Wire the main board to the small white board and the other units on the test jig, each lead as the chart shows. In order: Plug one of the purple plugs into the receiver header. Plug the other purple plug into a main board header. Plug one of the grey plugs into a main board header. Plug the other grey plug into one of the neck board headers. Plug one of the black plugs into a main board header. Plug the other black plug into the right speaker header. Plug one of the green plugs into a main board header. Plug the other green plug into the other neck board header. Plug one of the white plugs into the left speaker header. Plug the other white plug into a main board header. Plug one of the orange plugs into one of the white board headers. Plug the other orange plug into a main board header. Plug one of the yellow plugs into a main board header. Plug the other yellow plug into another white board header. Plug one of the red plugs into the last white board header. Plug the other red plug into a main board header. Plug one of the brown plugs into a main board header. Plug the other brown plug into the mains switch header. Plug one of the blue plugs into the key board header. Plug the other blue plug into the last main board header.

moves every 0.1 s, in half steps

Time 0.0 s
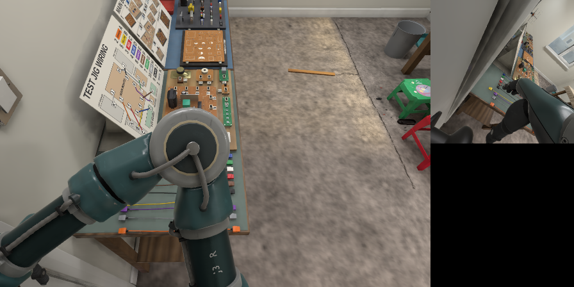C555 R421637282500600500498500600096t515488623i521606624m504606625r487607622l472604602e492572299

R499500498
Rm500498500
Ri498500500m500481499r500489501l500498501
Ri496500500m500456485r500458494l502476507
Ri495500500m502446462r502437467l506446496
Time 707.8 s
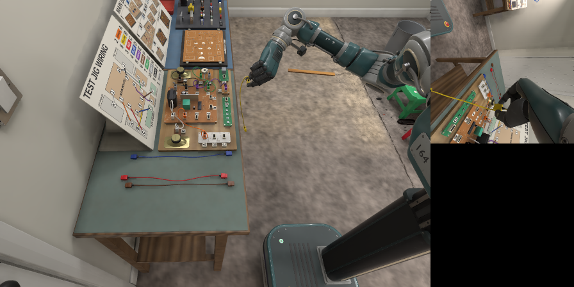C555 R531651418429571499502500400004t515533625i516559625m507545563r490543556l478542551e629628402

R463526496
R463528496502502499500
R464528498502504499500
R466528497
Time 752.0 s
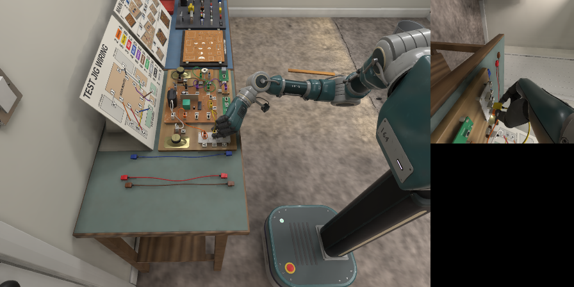C555 R503680388419559493503491400003t515534624i516559625m507545563r490543556l478541551e619660417

R503502498
hold
hold
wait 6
R500500500500498500500
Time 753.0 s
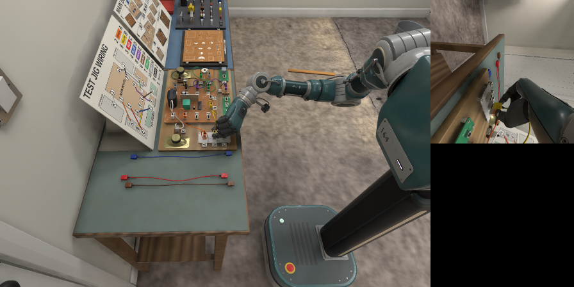C555 R503681388419559492503491400003t515534624i516559625m507545563r490543556l478541551e619660417

R500500500501498497500
R502502499
hold
R503502498
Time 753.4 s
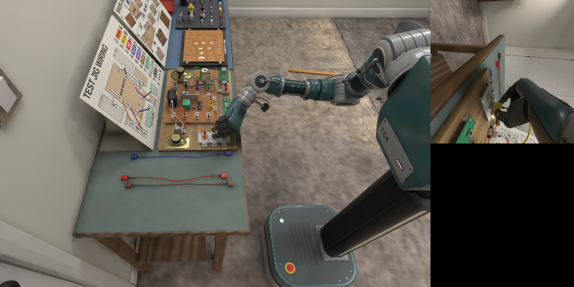C555 R503681388420560492504491400003t515534624i516559625m507545563r490543556l478541551e618660417

hold
R501502497
R501502497
R501502497
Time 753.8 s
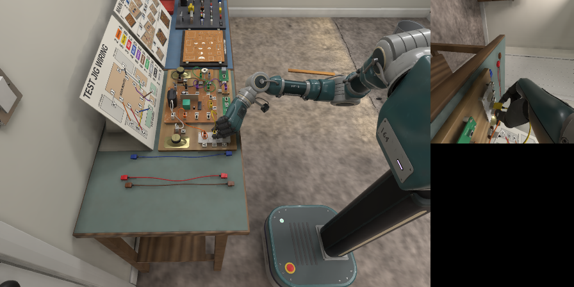C555 R503681388420560492504491400003t515534624i516559625m507545563r490543556l478541551e619660417

R502504499
hold
hold
R501504497
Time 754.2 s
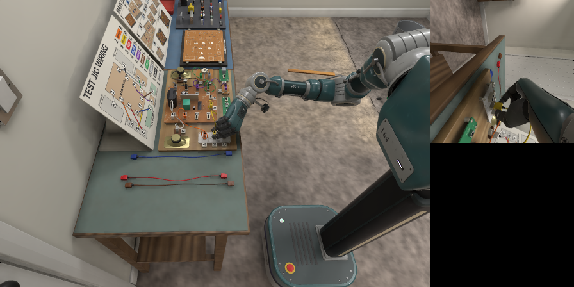C555 R503682388420559492504491400003t514534624i516559625m507545563r490543556l478541551e619660417

hold
R502498499
hold
hold
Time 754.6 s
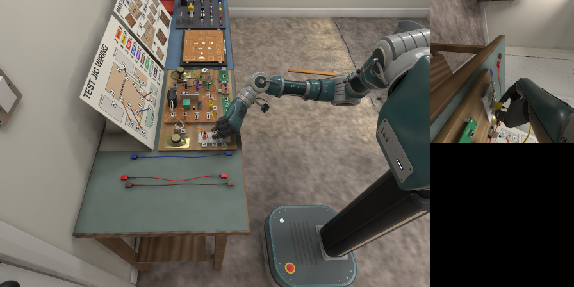C555 R503682388420560492504491400003t514534624i516559625m507545563r490543556l478541551e619660417

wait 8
Rt503515495i503484494
Rt503516495i503483494
Rt503517495
hold
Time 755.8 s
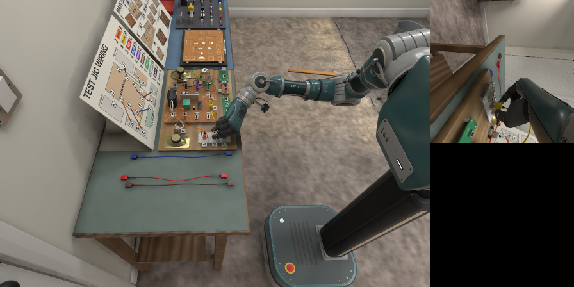C555 R503682388420560492504491400003t515534624i516559626m507545563r490543556l478541551e619660417

hold
hold
hold
R501502497498500501500
R502504499496502500500
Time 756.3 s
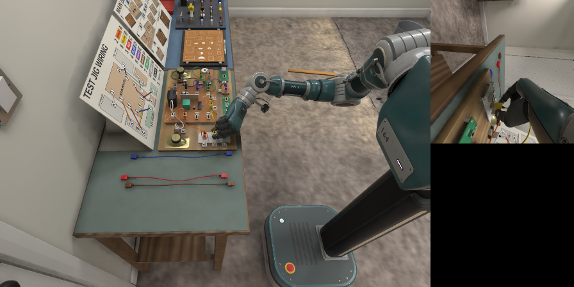C555 R503682388420559491503490401003t514534624i516560626m507545563r490543556l478541551e619660417

hold
R502504499497502499500
R502506499496502500500
R502506499
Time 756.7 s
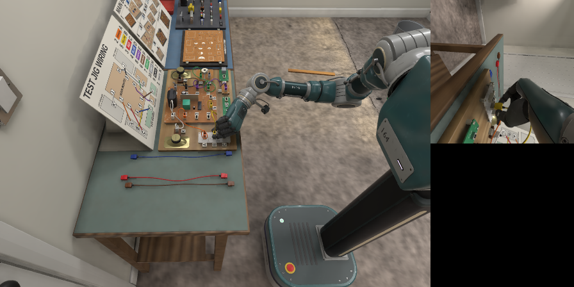C555 R503682388420559491502487401003t514534624i516560626m507545563r490543556l478541551e619661416

R502506499496502498500
R502506499496502498500
R503508498
Rt506516494
